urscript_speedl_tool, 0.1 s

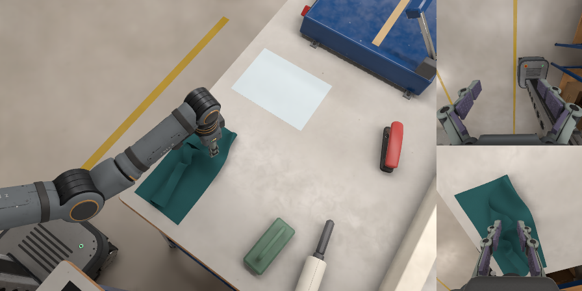R -13 916 412, 6 100 3, 52 0 -86, 33. L -778 756 713, 0 100 0, 81 0 -59, 106. Camera 975, 1 91 41, 100 -1 0

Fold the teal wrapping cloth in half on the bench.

speedl(in_tool([-0.005, -0.004, 0.020, 0.02, -0.04, -0.69]), a=5) # right
rq_move(176) # right
speedl(in_tool([0.000, 0.000, 0.000, 0.00, 0.00, 0.00]), a=5) # left
rq_move(0) # left
